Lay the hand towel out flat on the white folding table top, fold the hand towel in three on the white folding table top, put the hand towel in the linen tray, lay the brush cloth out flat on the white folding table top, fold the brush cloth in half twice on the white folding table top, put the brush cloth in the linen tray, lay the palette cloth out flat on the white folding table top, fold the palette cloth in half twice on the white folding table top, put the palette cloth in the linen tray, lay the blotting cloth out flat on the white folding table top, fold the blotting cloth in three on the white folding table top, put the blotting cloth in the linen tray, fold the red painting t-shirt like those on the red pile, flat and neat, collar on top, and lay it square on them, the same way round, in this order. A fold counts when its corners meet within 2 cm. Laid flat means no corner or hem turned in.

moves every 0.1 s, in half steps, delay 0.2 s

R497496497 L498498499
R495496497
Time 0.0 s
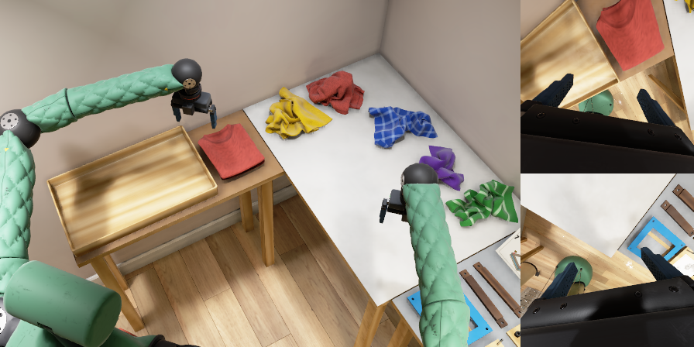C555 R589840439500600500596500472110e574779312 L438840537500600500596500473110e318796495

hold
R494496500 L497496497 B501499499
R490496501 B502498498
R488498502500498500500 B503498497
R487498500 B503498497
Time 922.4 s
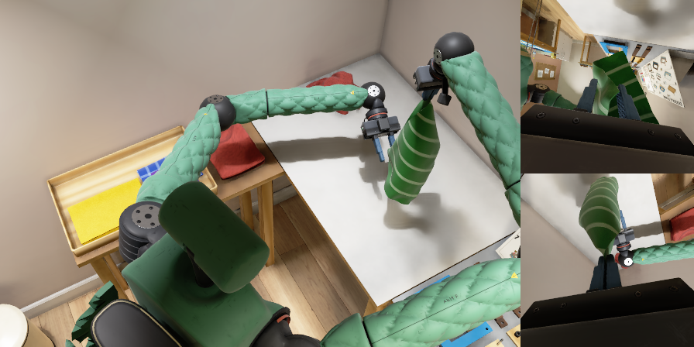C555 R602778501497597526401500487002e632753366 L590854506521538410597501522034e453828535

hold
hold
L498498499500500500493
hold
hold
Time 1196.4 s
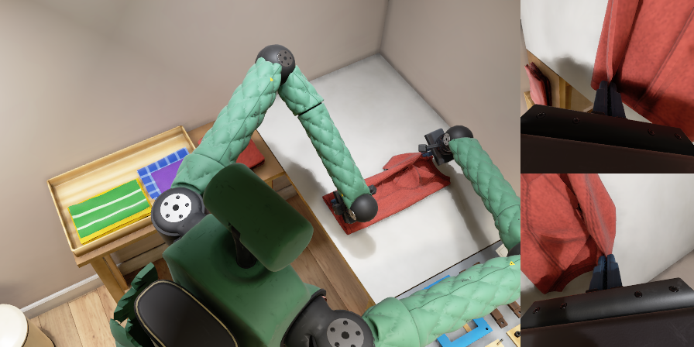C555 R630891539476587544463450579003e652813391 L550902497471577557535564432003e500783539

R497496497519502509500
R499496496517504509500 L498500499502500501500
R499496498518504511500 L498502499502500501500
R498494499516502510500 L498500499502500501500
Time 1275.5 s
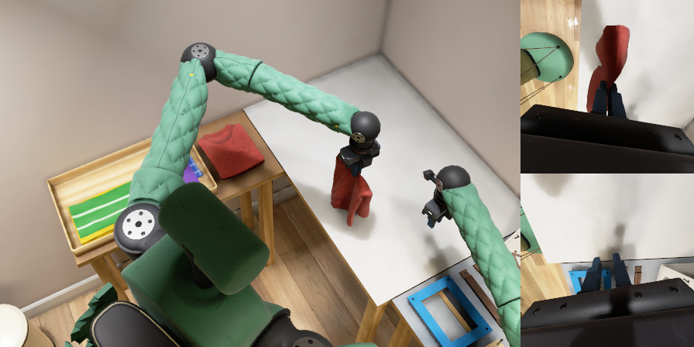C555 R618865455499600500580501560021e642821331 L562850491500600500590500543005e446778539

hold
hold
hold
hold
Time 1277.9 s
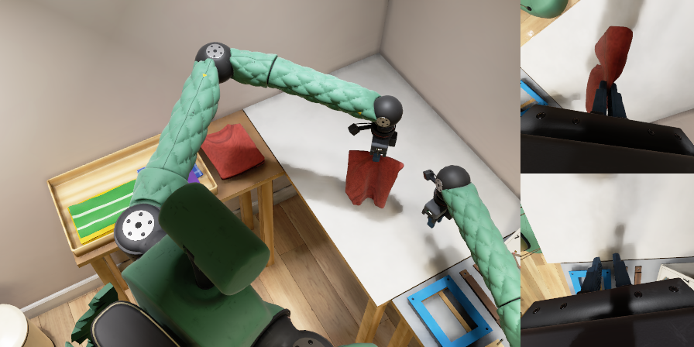C555 R618865455499600500580501560021e642822331 L579848503500600500521500598004e457776536

L517496514502468499500
L517496514502468499500
L517496514499466498500
L519498513499466498500
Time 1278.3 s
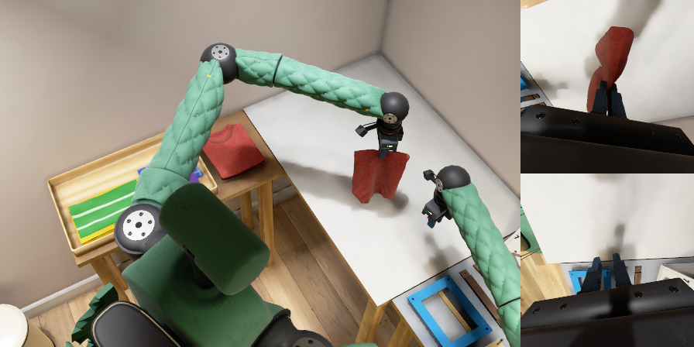C555 R618865455499600500580501560021e642822331 L583848506500600501498499600004e460776535

L519498513500468500500
L519496513500468500500
L517494514500468500500
L515494514502468499500e531504491
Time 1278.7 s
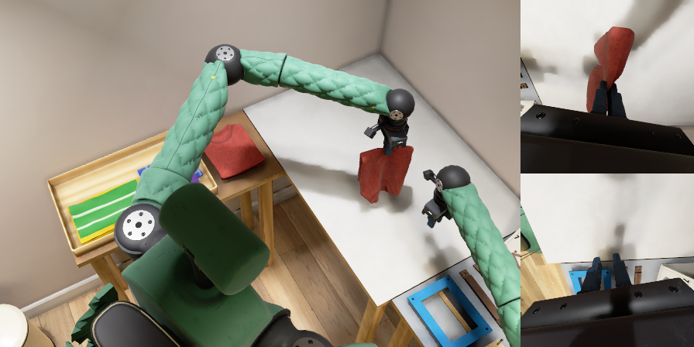C555 R618865455499600500580501560021e642822331 L588848509500600500473500596004e464776534

L517496516502468499500
L519496515499468498500
L519498515499466498500
L519496515500466500500
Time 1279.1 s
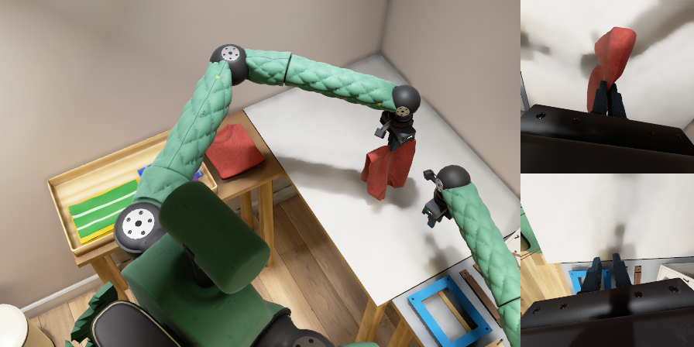C555 R618865455499600500580501560021e642821331 L592847512500600501451499587004e467775533

L519496513500468500500
L518496511502468499500
L519496513502466499500e535504485
L517496514500470500500
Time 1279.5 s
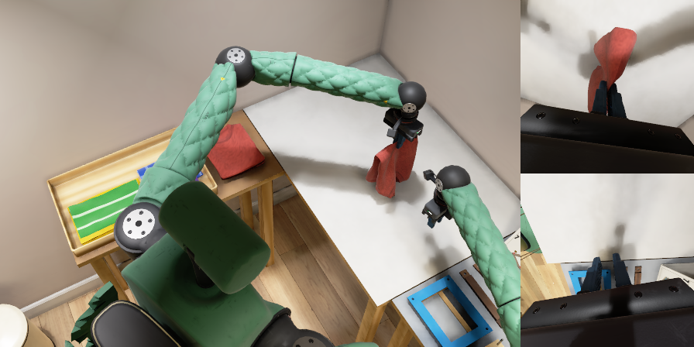C555 R618866455499600500580501560021e642821331 L597848516500600500432500573004e471775531

L509496510499480498500
hold
hold
hold
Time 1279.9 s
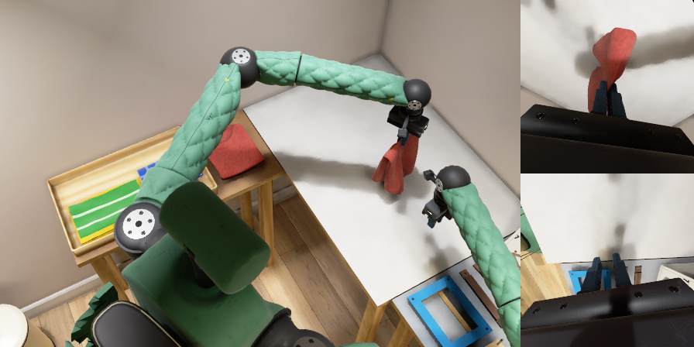C555 R618866455499600500580501560021e642821331 L600848518500600500420500560004e474775530

hold
hold
hold
L506498507500486500500
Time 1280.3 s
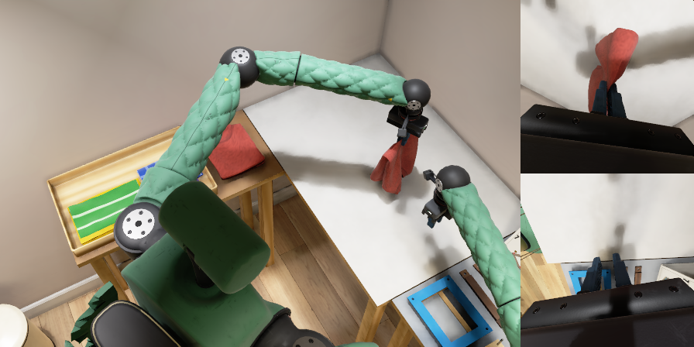C555 R618865455499600500580501560021e642821331 L600848518500600500420500560004e474775530

L514498512500472500500
L519498513500468500500
L517496514500468500500
L516496512500468500500
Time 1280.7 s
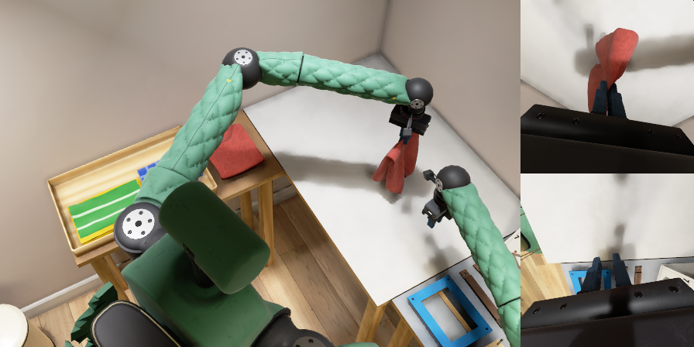C555 R618865455499600500580501560021e642821331 L603848519500600500413500549004e476775529

L516496512500468500500
L517498514502466499500
L517498516502466499500
L519498513500468500500
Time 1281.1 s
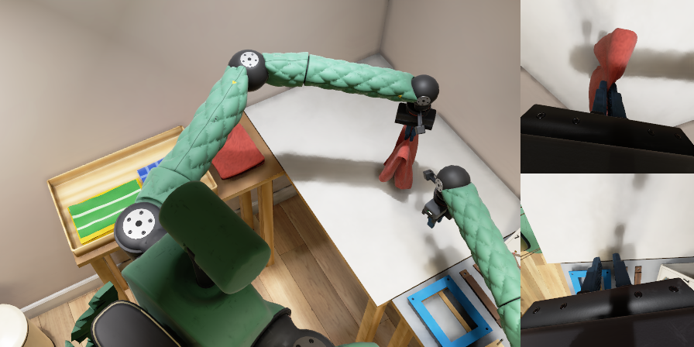C555 R618865455499600500580501560021e642821331 L607848522499600500404499527004e480775527

L518498511499468498500
L519498513501468498500
L517498514500468500500
L519496513500468500500
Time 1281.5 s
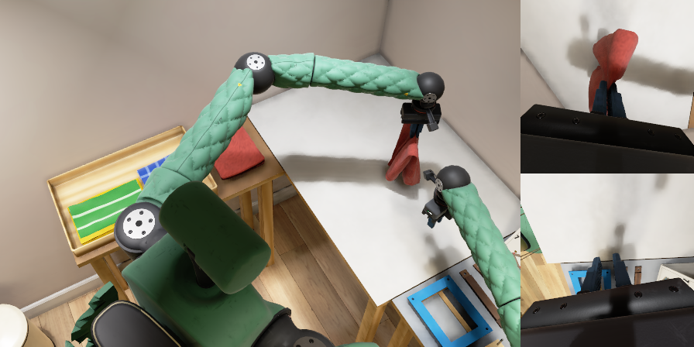C555 R618866455499600500580501560021e642821331 L611848525500600500400500503004e484776525

L519496513500466500500
L519498513500468500500
L518498511500468500500
L519498513502468499500
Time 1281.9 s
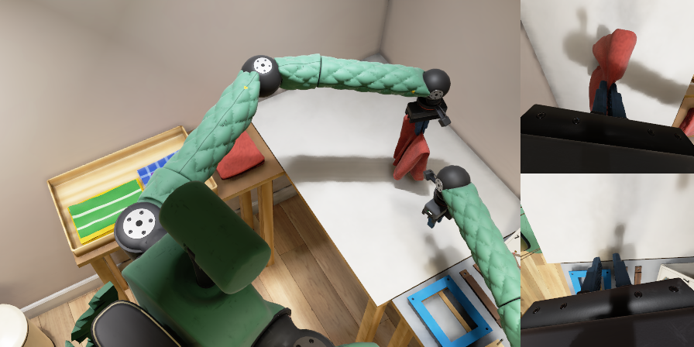C555 R618865455499600500580501560021e642821331 L616848528499600500402499479004e489776523

L514496512502470499500
L506496507499480498500
L501496502
hold
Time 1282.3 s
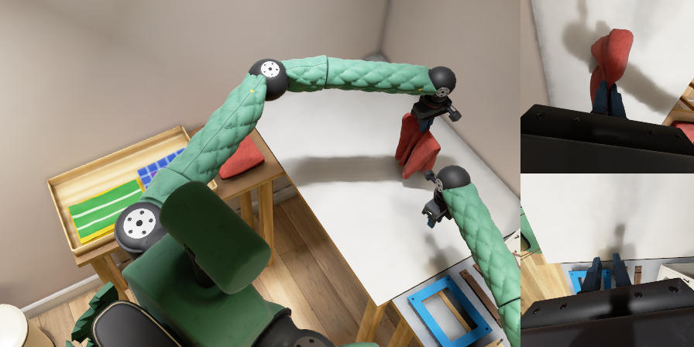C555 R618865455499600500580501560021e642821331 L620849531499600500409499458004e493777520

hold
hold
hold
hold
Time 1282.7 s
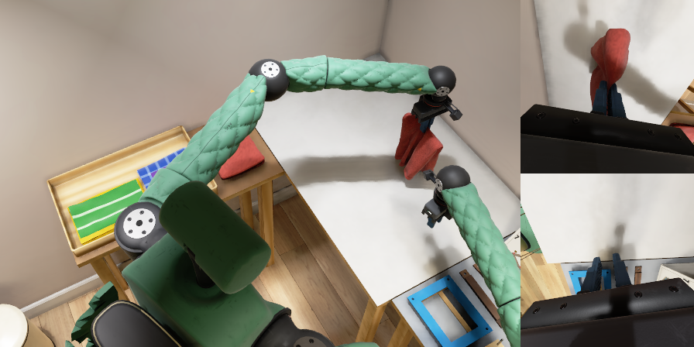C555 R618865455499600500580501560021e642821331 L621849531500600500410500457004e494777520

hold
hold
hold
hold
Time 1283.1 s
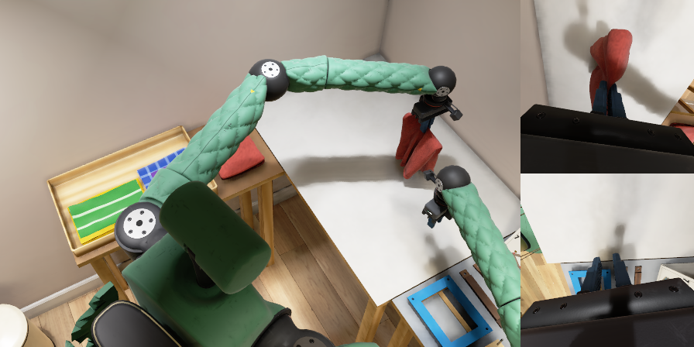C555 R618865455499600500580501560021e642821331 L621849531500600500410500457004e494777520

hold
hold
hold
hold
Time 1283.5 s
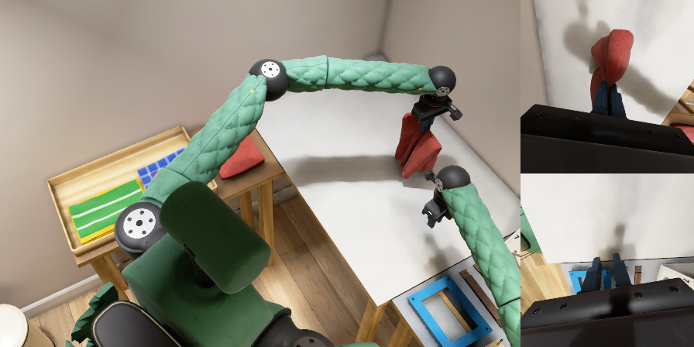C555 R618865455499600500580501560021e642821331 L621849531500600500410500457004e494777520

hold
hold
hold
hold
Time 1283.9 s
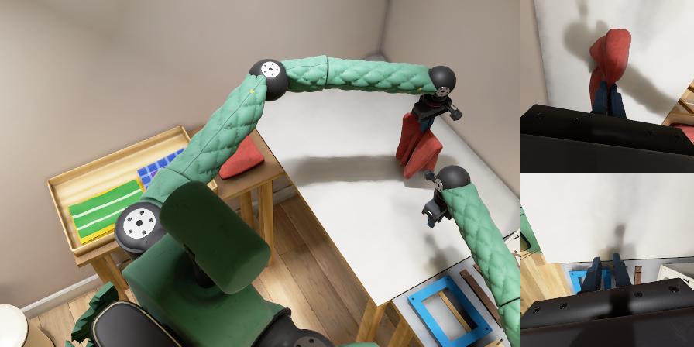C555 R618865455499600500580501560021e642821331 L621849531500600500410500457004e494777520

hold
hold
hold
L484510496505500494500e502510499
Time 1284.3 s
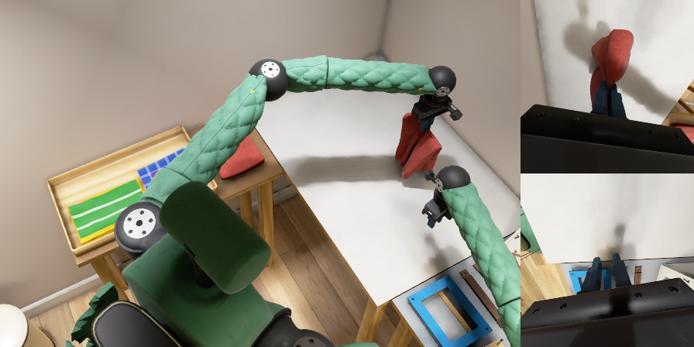C555 R618865455499600500580501560021e642821331 L621849531500600500410500457004e494777520

L472522490507500489500
L465524488508500485500
L469518486506500484500
L466522483506500486500
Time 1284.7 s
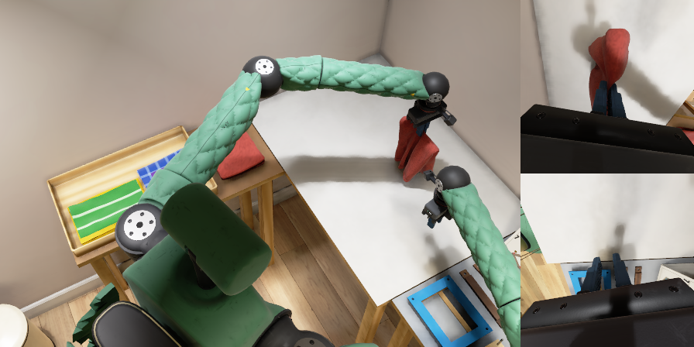C555 R618866455499600500580501560021e642822331 L617852530505600503410506457004e489776522

L467522481505500488500
L465520481505500490500
L465518479505500490500
L463518480503500491500
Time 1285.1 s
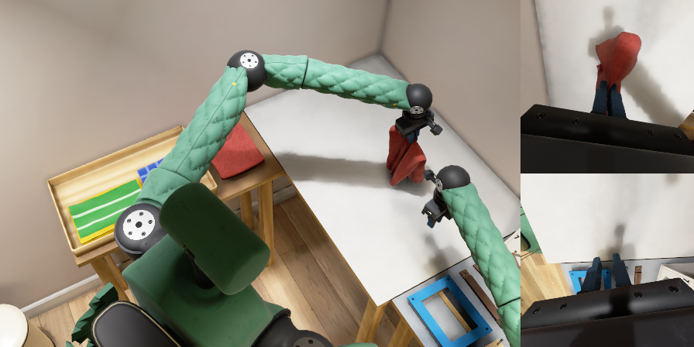C555 R618865455499600500580501560021e642822331 L611857526514599508411516458004e479776528

L461518480503500491500
L461518480503500491500
L463520480505500490500
L463520480504500493500
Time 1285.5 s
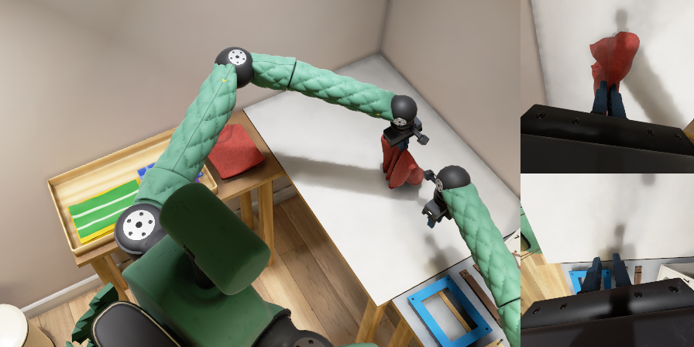C555 R618865455499600500580501560021e642822331 L604862522521597511412524458004e470776532

L463518482504500493500e481508508
L461518482504500493500
L461518482504500493500
L461520480502500493500
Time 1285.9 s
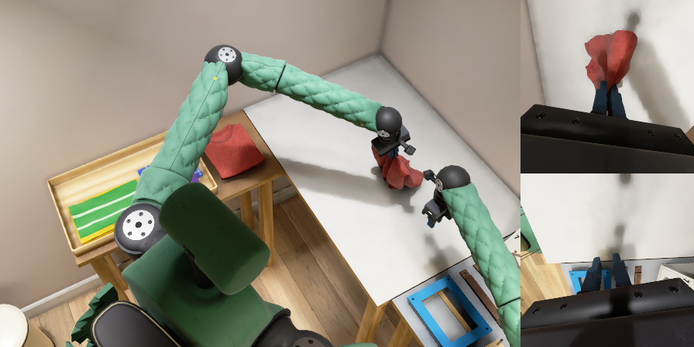C555 R618865455499600500580501560021e642822331 L596866518527595514414531459004e463776534

L461518482502500493500
L464518484504500493500
L464518484504500493500
L463520482504500493500
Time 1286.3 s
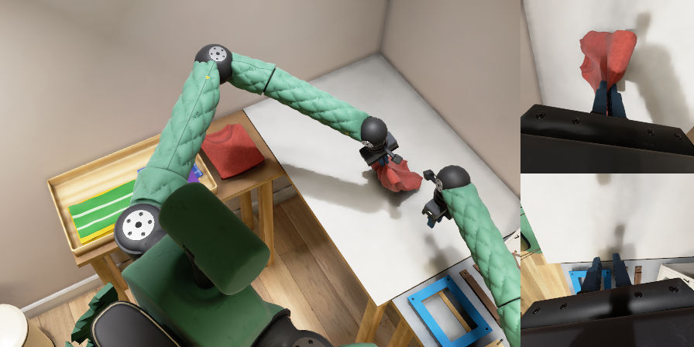C555 R618865455499600500580501560021e642822331 L589871514532593517416536460004e456778537

L465522481502500493500e485518507
L463524482503500495500
L461524482503500495500
L461524482503500495500
